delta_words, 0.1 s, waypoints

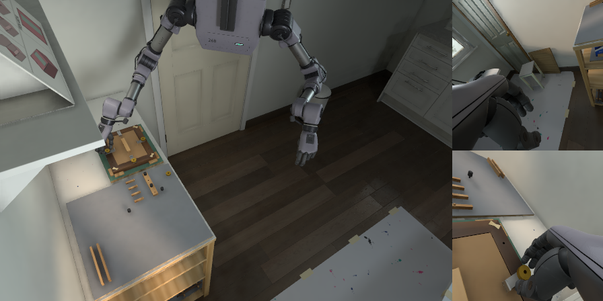R -510 1077 957, -1 100 -2, -44 -3 -90, 28, tips 15 26 124, 22 68 126, 5 68 125, -12 42 58, -27 39 53. L 403 940 840, -1 100 0, 14 0 99, 34, tips 15 -23 124, 23 -71 125, 5 -71 125, -11 -40 66, -27 -38 60. Base. Camera 1142, 6 73 68, 100 -8 0

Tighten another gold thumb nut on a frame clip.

R left 1 down 1 away 1 ccw 29 open 2t499499500i500501500m500501500r500498507l500498506 L near 1 cw 1 open 1t500500500i500500500m500500499r500500500l500500499 B500500500
